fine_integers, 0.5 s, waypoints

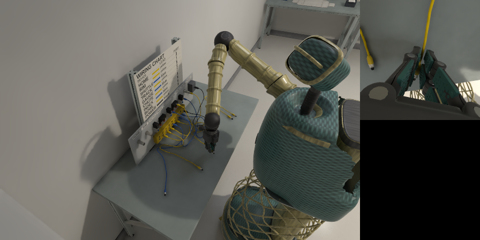R 438 28 62, 0 0 -100, -54 -84 0, 10. Base. Camera 192 824 1109, 35 -63 -70, -90 -44 -5
43802,2808,6217,-30147,8821,8,1010,0,0,0

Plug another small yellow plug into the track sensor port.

49105,2551,10328,-25399,18608,36,18,-1,1,-1
